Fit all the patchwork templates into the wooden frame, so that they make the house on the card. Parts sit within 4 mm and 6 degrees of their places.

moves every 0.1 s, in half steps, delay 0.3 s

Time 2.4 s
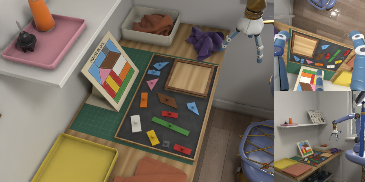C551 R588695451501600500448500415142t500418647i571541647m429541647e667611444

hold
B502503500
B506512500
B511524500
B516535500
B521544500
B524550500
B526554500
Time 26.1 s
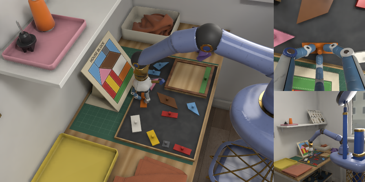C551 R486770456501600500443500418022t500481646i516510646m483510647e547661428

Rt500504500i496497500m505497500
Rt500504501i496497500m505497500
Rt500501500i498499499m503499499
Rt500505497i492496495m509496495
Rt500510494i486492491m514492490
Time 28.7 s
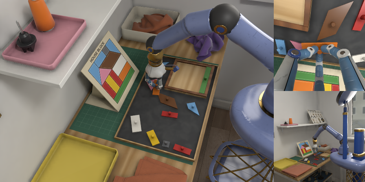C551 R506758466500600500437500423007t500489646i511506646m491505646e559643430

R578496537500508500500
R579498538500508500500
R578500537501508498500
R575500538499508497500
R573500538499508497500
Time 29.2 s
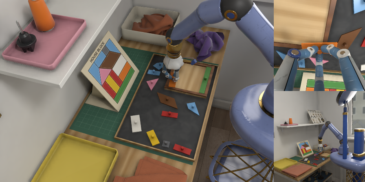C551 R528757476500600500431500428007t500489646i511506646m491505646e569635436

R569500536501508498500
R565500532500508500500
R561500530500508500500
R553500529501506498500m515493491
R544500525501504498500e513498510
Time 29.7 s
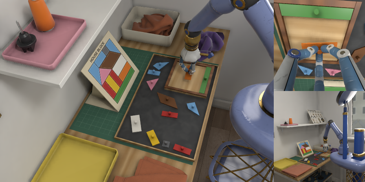C551 R547757486500600500426500433007t500489646i511506646m491505646e577631443

R538504518500504500500e509500510
R531510513500504500500
R520516509
R509520504
R504524502
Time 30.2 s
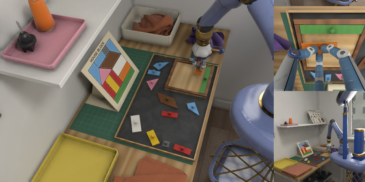C551 R559758492500600500423500437007t500489646i511506646m491505646e581631447

R502522501
R500518500
R501512498
R500506500
hold
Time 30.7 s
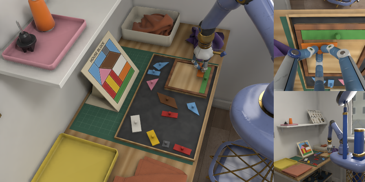C551 R561764493501600500422500437007t500489646i511506646m491505646e580634451

hold
hold
R502500501500504500500
R502502501500508500500
R502504501
R500506500
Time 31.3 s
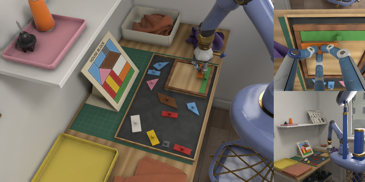C551 R561765493501600500422500438007t500489646i511506646m491505646e579634451

R500506500
R500506500
R503504499
R504502502
R502502501
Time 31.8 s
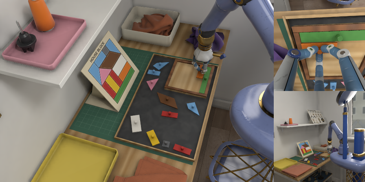C551 R561767493501600500420501440007t500489646i511506646m491505646e579635452

hold
hold
Rt501511494i482491489
hold
hold
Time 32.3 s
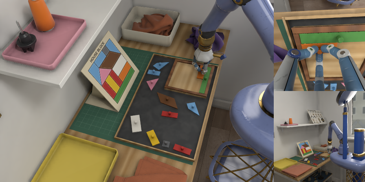C551 R561767493501600500420500440007t500489646i511506646m491505646e579635452

Rt500506497i491495495m508496496
Rt500499500i500499500m501500500
Ri501500500m499500500
Rt500499500i501501500m499501500
Rt500498499i501501499m499501499
Rt500498499i502501499m498501499
Rt500496500i503502500m497502500
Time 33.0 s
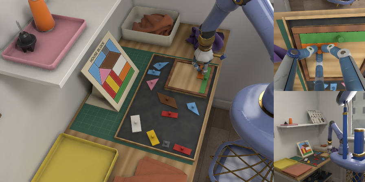C551 R561767493501600500420500440011t500487646i513507647m489506647e579635452

Rt500498500m497502500
Rt500498501m496502500
Rt500499501
hold
Rt500499500
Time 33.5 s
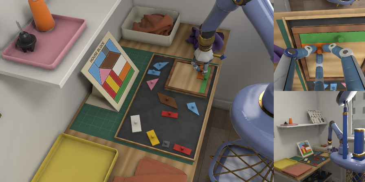C551 R561767493501600500420501440018t500483646i516509647m486508646e579635452

Rt500499500
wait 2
R500494500
R500488500
R501478498
R499472497
R493468495500498500500
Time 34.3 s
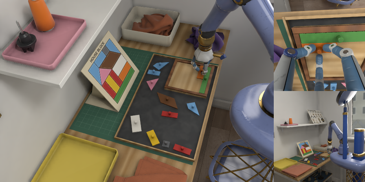C551 R561766493501600500420500440021t500482646i516509647m484509646e579635452

R490468493
R482474486500498500500
R474484480500496500500
R466492472498494499500
R461496468498492499500
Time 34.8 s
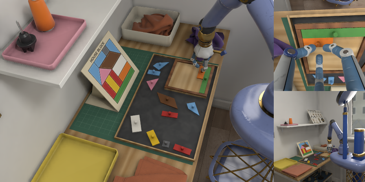C551 R560759491500600500421500439021t500482646i516509647m484509646e581630446

R455500463500492500500
R451500457500492500500
R448500454500492500500
R444502452500490500500e475506467
R439502450500488500500e473508467
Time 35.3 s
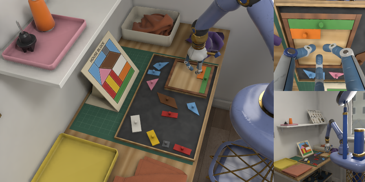C551 R549757483501600500425501434021t500482646i516509647m484509646e577630440

R436500447499488502500e475508467
R432498445499490502500e475510467
R433500443500490500500
R434498441500488500500
R434498441499488502500
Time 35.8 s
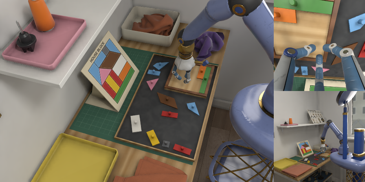C551 R532757469501600500432501427021t500482646i516509647m484509646e570632431

R431500442499488502500
R427502443500488500500
R430500444500488500500
R434498446499488502500
R438498447499488502500
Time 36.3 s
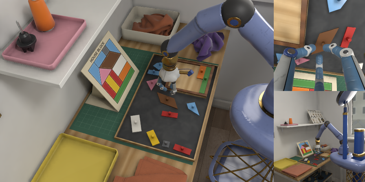C551 R513757453501600500440501420021t500482646i516509647m484509646e562637423

R436500447499490502500
R439500450499490502500e473530471
R444500452499490502500
R448500454500492500500
R453502458500492500500
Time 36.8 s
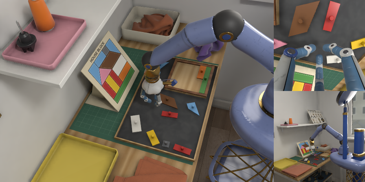C551 R495757438501600500449500414021t500482646i516509647m484509646e555645416

R459504463499492502500
R463504469501494503500
R469504476501494503500
R476504481499496502500
R484504487
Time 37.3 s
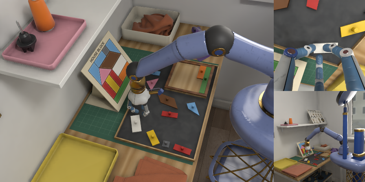C551 R482758426501600500456501410021t500482646i516509647m484509646e549653411

R489502491500498500500
hold
hold
hold
R500504500
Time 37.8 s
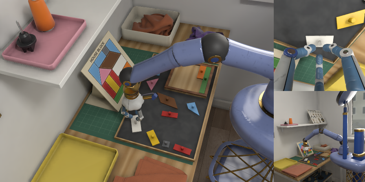C551 R476759422501600500459501409021t500482646i516509647m484509646e547657410

R500510500
R500518500
R501524498
R500528500
R500530500
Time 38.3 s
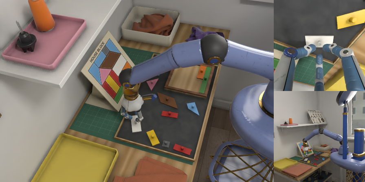C551 R476761422501600500459501409021t500482646i516509647m484509646e547658410

R500528500
R500524500
R501518503
R499510502
R500506500
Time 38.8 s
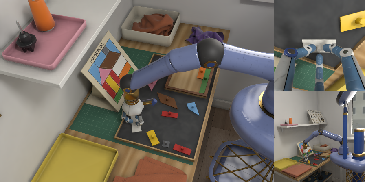C551 R476769422501600500459501409021t500482646i516509647m484509646e545663410

hold
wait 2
Rt500505500i496498500m504498500
hold
Rt500505500i495498500
Rt500505500i495497500m504498500
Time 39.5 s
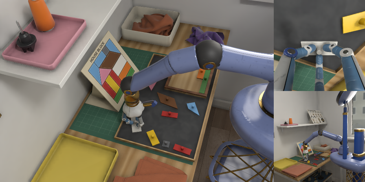C551 R476771422501600500459501409021t500482646i516509647m484509646e544664411

Rt500505500i495497500m504498500
Rt500499500i500499500m504498500
Rt500503498i495497497m504498498
Rt500509495i489493493m510494494
Rt500511495i487493492m511494493
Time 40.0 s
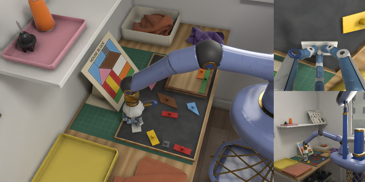C551 R476770422501600500459501409010t500487647i511506648m489507647e544664411

hold
Rt500509496
hold
hold
R502490501
R502482501
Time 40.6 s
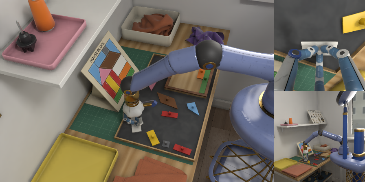C551 R476771422501600500459501409007t500489646i510506647m489506646e544664411

R502470501
R501462503
R505458504
R508460508500502500500
R514470513
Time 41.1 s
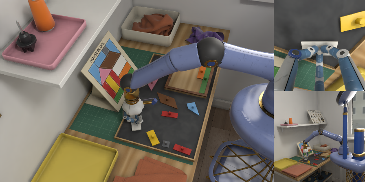C551 R477765422501600500459501409007t500489646i510506647m489506646e546660411

R520480519500504500500
R526488526500506500500
R532496531500506500500e513478505
R539500536500506500500
R542502540500508500500
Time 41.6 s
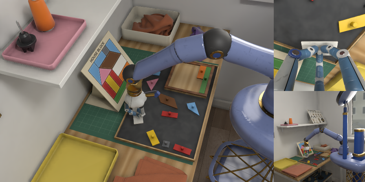C551 R481758427500600500456500410007t500489646i510506647m489506646e550652413

R548502546501510498500
R552500551501510498500
R555498554498510499500
R556498557498510499500m510493493
R560498558501510498500
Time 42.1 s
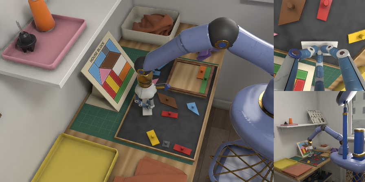C551 R493758438500600500449500414007t500489646i510506647m489506646e555645417

R562500559501512498500
R562500559500512500500
R563498562500512500500e522482525
R562496563501512498500
R564496564501512498500i489493494
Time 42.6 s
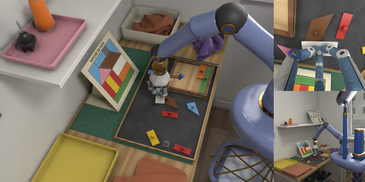C551 R510758454500600500441500420007t500489646i510506646m489506646e562638426

R564498564501512498500
R563500562501512498500
R560500558500510500500
R556498557500510500500
R554500556501510498500
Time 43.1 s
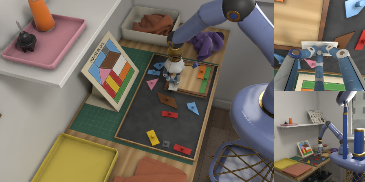C551 R528758472501600500432500427007t500489646i510506647m489506646e569634434

R552502552501510498500
R548502546500508500500
R543500542500508500500e513500521
R538500538501508498500e508502517
R534500532501506498500e508502517
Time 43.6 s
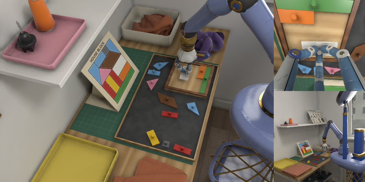C551 R542758487500600500425500433007t500489646i510506647m489506646e575633443

R529504528500504500500e508502517
R522508520500504500500
R514516513
R508522506
R506524502
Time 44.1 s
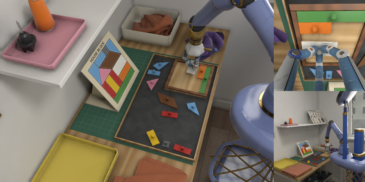C551 R551759495501600500422500438007t500489646i510506647m489506646e577634448

R503522499
R498516499t500509495m510494494
R500512500
R500506500
hold
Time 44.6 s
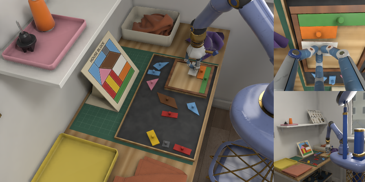C551 R552765496501600500422501438007t500489646i510506647m489506646e575637451

hold
R502500501500496500500
R502502501500492500500
R502504501
R500504500
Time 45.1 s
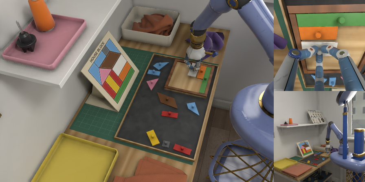C551 R552766496501600500422501437007t500489646i510506647m489506646e575638451

R500504500
R500506500
hold
R502502501
hold
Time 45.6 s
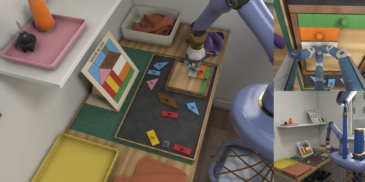C551 R553767496501600500424501435007t500489646i510506647m489506646e575639452

R503500499
hold
hold
hold
R500502500
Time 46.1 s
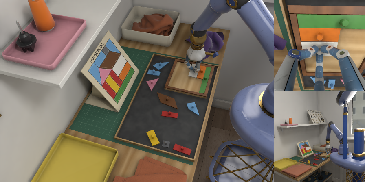C551 R553767496501600500424501435007t500489646i510506647m489506646e575639453

R502504501
hold
hold
R500502500t500507497i491493495m509495496
Rt500502499i497498499m503498499
Rt500499500i501500500m499500500
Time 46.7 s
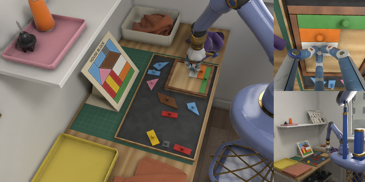C551 R553768496501600500424501435009t500488646i510506647m488507646e575639453

Rt500499500i501501500m499501500
Rt500498500i502501500m498501500
Rt500498500i502501500
Rt500496499i504502500m496502499
Rt500497500i505503501
Ri505503501
Rm500500501
Ri504502501
Rt500499500i504502501
Rm501499500
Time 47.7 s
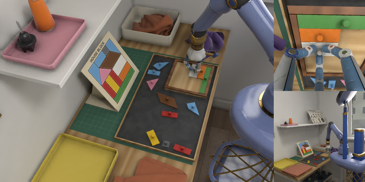C551 R553768496501600500424501435018t500484646i514509646m484509646e575639453

hold
Ri502501501
R500500500
R500494500i501501501
R500486500i501500501
R502476501
R502468501t500499500i499499499m499501500
R499466493
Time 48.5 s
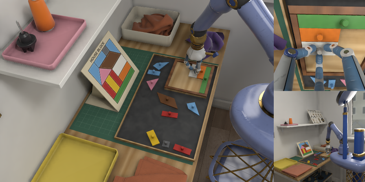C551 R553766496501600500424501435020t500483646i517510647m485508646e576638452

R496466483
R496474474
R493482466
R489492459
R486496451500502500500
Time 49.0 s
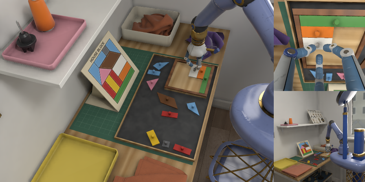C551 R553758493501600500424501435021t500482646i516509646m484509646e578632447

R485498444
R484500435
R484500430500502500500e491490459
R481500427e493490456
R478500423497502501500e494492458
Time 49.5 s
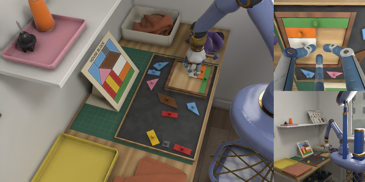C551 R549757480501600501423501436021t500482646i516509646m484509646e578629440

R478498419
R479498417500502500500
R482500414500504500500
R482500410
R480500409498502499500
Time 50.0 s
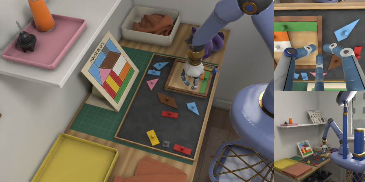C551 R543757457500600501422501438021t500482646i516509646m484509646e577626425

R478502410498502499500
R475502411
R475500411500502500500
R477500412
R478502414498502499500
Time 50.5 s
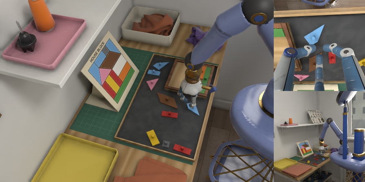C551 R537757432501600500420501439021t500482646i516509646m484509646e576625412

R478500419497502501500
R480498424499502502500e500506454
R481496427e503508453
R484498430498502499500e501508461
R485500437
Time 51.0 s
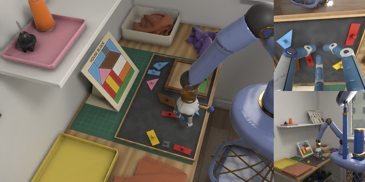C551 R531757409500600501419501441021t500482646i516509646m484509646e575626399

R487502444
R487502453499502502500
R488504462
R491506470
R494506478
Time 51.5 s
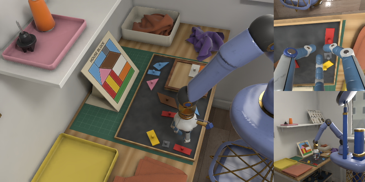C551 R527757392501600500418501443021t500482646i516509646m484509646e575629389

R497504486
hold
hold
hold
R500504500
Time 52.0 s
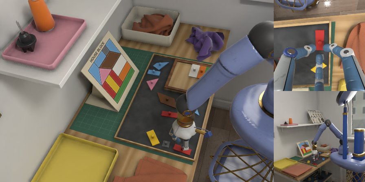C551 R526759387500600500418500443021t500482646i516509646m484509646e574630387

R500510500
R500518500
R500524500
R498528499
R497528501
R499528502
